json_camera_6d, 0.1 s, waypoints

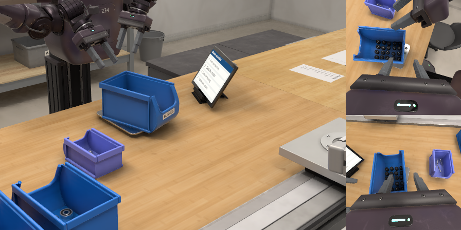R -210 -172 1582, 58 82 -4, -54 35 -77, 56. L -159 -234 1701, -30 95 -1, -84 -26 48, 56. Camera 747, 3 -91 -42
{"right": {"position": [-0.210, -0.172, 1.582], "rotation": [0.612, -0.462, -0.642, -0.542, 0.346, -0.766], "gripper": 0.056}, "left": {"position": [-0.159, -0.234, 1.701], "rotation": [-0.453, -0.153, -0.878, -0.840, -0.255, 0.478], "gripper": 0.056}}

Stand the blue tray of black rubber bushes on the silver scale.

{"right": {"position": [-0.210, -0.173, 1.582], "rotation": [0.615, -0.454, -0.644, -0.545, 0.346, -0.764], "gripper": 0.056}, "left": {"position": [-0.159, -0.234, 1.701], "rotation": [-0.457, -0.162, -0.874, -0.838, -0.251, 0.485], "gripper": 0.056}}
